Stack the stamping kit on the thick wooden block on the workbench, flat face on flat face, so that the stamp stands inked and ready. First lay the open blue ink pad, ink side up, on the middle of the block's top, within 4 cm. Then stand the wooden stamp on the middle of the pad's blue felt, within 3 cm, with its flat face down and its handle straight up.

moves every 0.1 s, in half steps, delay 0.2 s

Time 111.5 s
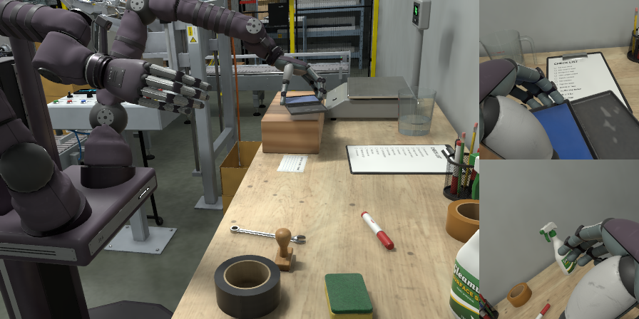C522 R472544449584542534543486411114t515476637i521609641m504609641r487610636l472611618e335510494 L541585583512585450401508489102t516519639i521405641m503399641r488400636l472399621e421514607

L494502633502480500500
L495514631502482500500
L493528617500486500500
L494536601
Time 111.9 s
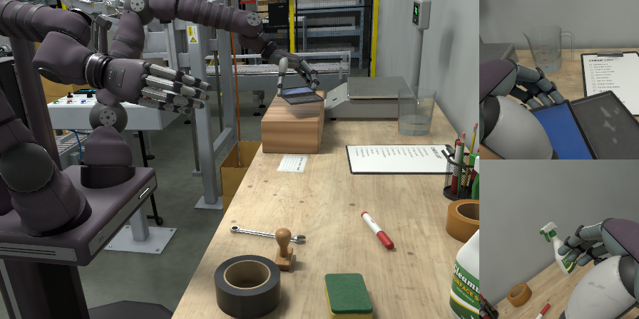C522 R472544449584542534543486411114t515476637i521609641m504609641r487610636l472611618e335510494 L541585609518586452403508477102t515519639i521406641m503399641r488400636l472399621e420515611

L494540570500496500500
L497534544
L498520520
hold
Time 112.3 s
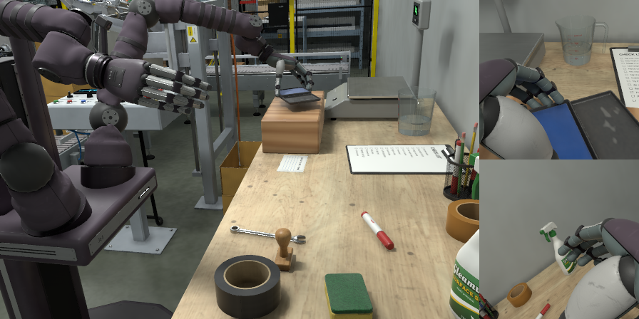C522 R473544450584542534543486411114t515476637i521609641m504609641r487610636l472611618e335510494 L541591622520585452404508473102t515519639i521406641m503399641r488400636l472399621e423518615

Lt498458505i498521498m502518498r501507501
hold
hold
hold
hold
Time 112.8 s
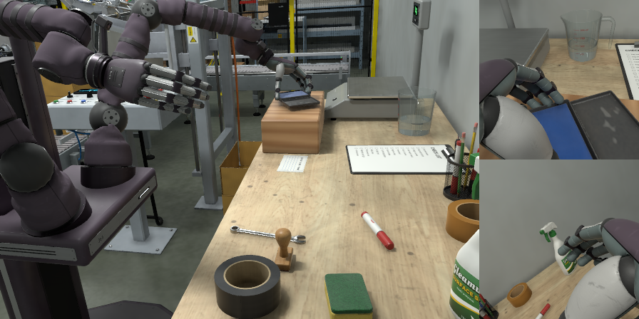C522 R473544450584542534543486411114t515476637i521609641m504609641r487610636l472611618e335510494 L541593624520586453404508473102t515519639i521406641m504399641r488400636l472399621e424518615

L497498495
hold
hold
L498496498
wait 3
L498500500
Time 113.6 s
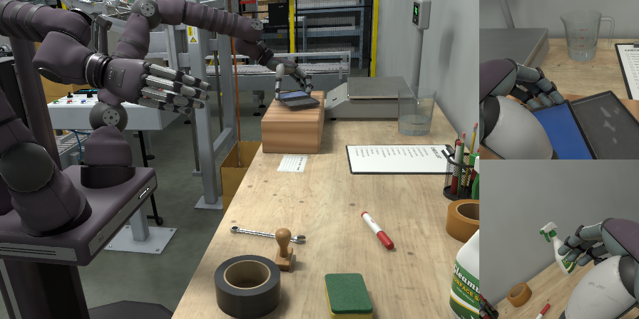C522 R472544449584542534543486411114t515476637i521609641m504609641r487610636l472611618e335510494 L541593624520586453404508473102t515519639i521406641m504399641r488400636l472399621e424518615

L498506500
L498510500t499459505
L496512497
L496512497
L496512497
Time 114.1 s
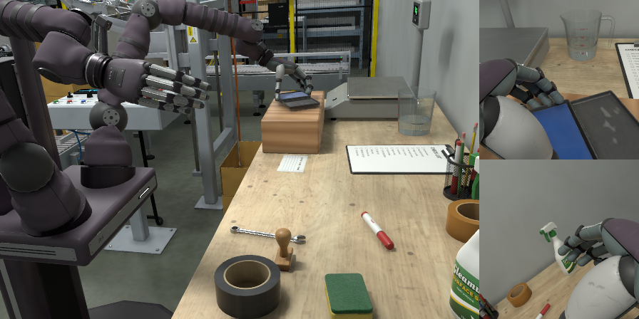C522 R472544449584542534543486411114t515476637i521609641m504609641r487610636l472611618e335510494 L541594624520586453404508473102t515519639i521406641m504400641r488400636l472399621e424519615

L498512500
L498512500
L498514500
L498496498
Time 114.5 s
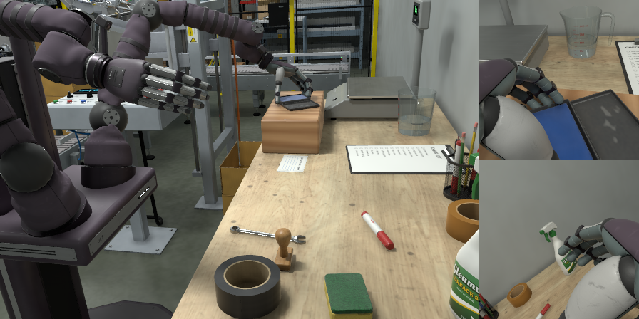C522 R472544449584542534543486411114t515476637i521609641m504609641r487610636l472611618e335510494 L541596624521585452404508473102t515519639i521406641m504400641r488400636l472399622e425519616

L498496498
Lm501518499r501506500l501501500
hold
hold
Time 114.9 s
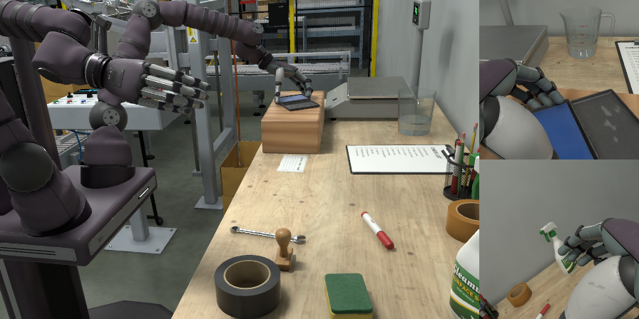C522 R472544449584542534543486411114t515476637i521609641m504609641r487610636l472611618e335510494 L541596624520586452404508473102t516519639i521406641m504400641r488400636l473399621e425519616

hold
Lt498476505i498513500m501511500r501504500
L498498500t500496501i500502500m500502500r500501500l500501500
Lt500502499i500498500m500498500r500498500l500501501
Lt500503498i500496500m500496500r500496500l500497501
Lt499507496i500487500m500489498r500489498l499490497
Lt498515492i500474494m500485495r500485496l499484492
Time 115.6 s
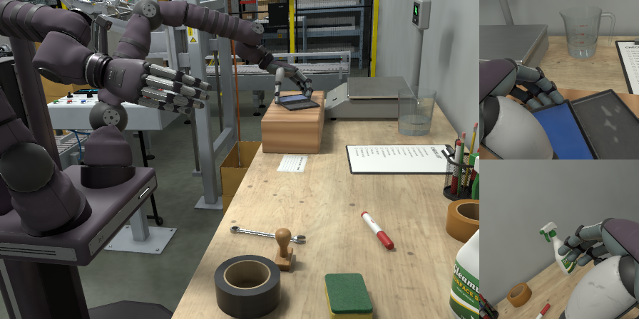C522 R472544449584542534543486411114t515476637i521609641m504609641r487610636l472611618e335510494 L541596624520586452404508473106t516522638i521405641m504398641r488398636l473398622e425519616

Lt500511495i500479494m500489496r500488496l499491495
Lt500503499i500492497l499494496
L499492496t501497502
L497478493i500503501
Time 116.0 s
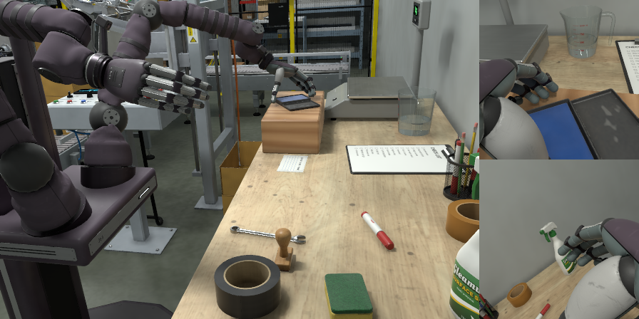C522 R472544449584542534543486411114t515476637i521609641m504609641r487610636l472611618e335510494 L541596624520586453404508473114t515535632i522380636m504383637r488382632l471384615e425519616

L496460481t500499500l500499499
L491444462
L488436436500502500500
L486438407498506500500
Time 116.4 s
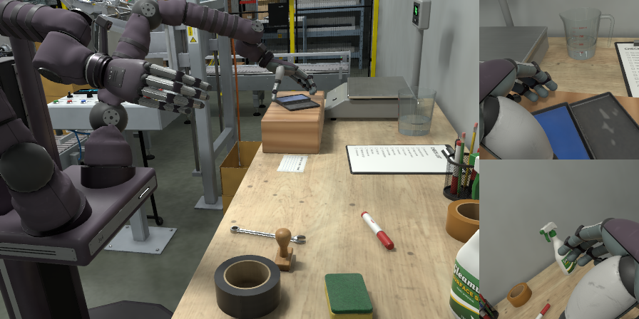C522 R473544450584542534543486411114t515476637i521609641m504609641r487610636l472611618e335510494 L540592622520586452404508473114t515531634i521383636m504383637r488382632l471382614e423517614

L484448387498512500500
L484462375498514498500
L483474370498516498500
L483482370498516500500
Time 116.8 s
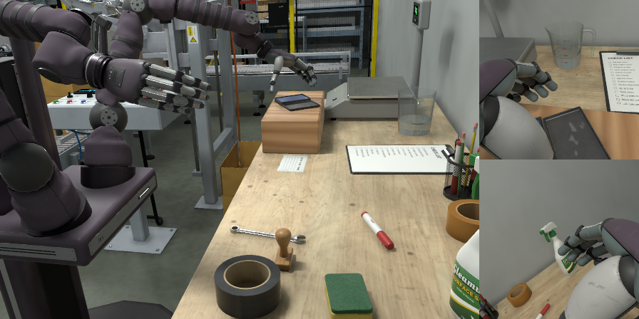C522 R472544449584542534543486411114t515476637i521609641m504609641r487610636l472611618e335510494 L538582604518585451403508478114t515532633i521383636m504383637r488382632l471382613e416513609

L481490368498518500500
L481494368498518500500
L481498368498518500500
L481502368496516499500
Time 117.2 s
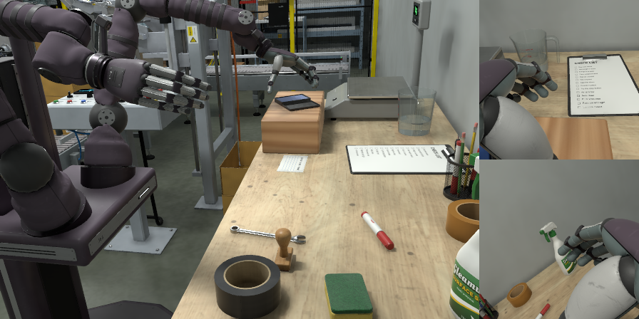C522 R472544449584542534543486411114t515476637i521609641m504609641r487610636l472611618e335510494 L535580584514585449401508486114t515532633i521383636m504383637r488382632l471382613e414511607

L481504368496516499500
L481508368496516499500
L483508368498516498500
L483508368498518498500
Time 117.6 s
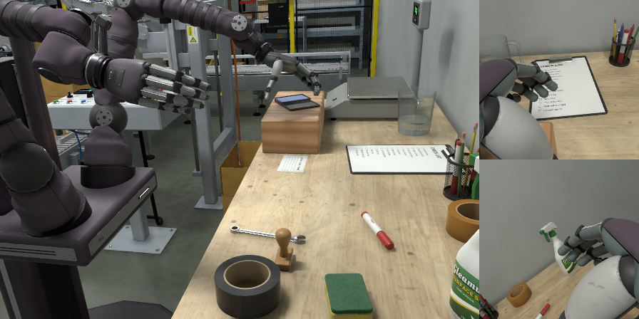C522 R472544449584542534543486411114t515476637i521609641m504609641r487610636l472611618e335510495 L532581559508584446400508497114t515532633i521383636m504383637r488382632l471382613e415510604

L481508368498518498500
L481508368496516499500
L481508368496516499500
L481508368496516499500
